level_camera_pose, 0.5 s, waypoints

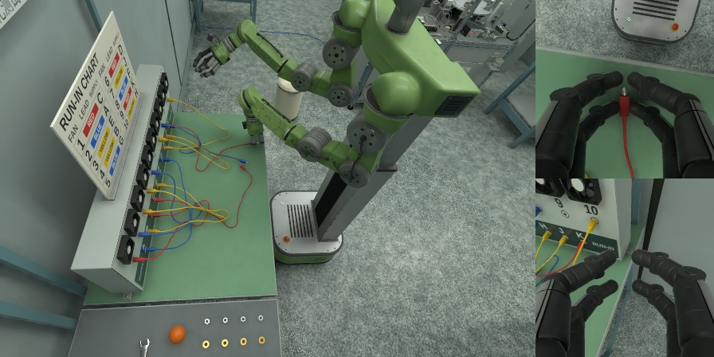R -218 723 1044, -76 56 -33, -40 1 92, 15, tips 18 -16 147, 18 15 147, -18 16 146, -18 -16 147. L 56 922 832, 19 98 5, 20 1 -98, 3, tips 18 10 146, 18 -10 146, -18 -12 147, -18 12 147. Base. Camera 941, 9 82 56, 99 -11 0
R445681511424556467460501592015t500500500i500500500m500500500r500500500 L514730458519598505520501402003t500500500i500500500m500500500r500500500 B500500500

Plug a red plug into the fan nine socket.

L513726459519598505528499404005t500501500i500499501m500504500r500496500
